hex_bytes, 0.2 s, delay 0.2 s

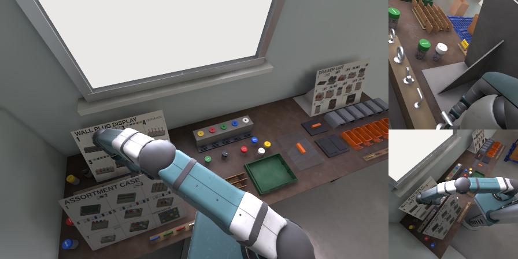R -266 788 332, -4 98 18, 73 15 -67, 0, tips 15 38 124, 16 56 126, 7 44 65. Base. Camera 910, 0 82 58, 100 0 0

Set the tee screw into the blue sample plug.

86081979482C857886FFF8008008008008008008007FF80C800800800
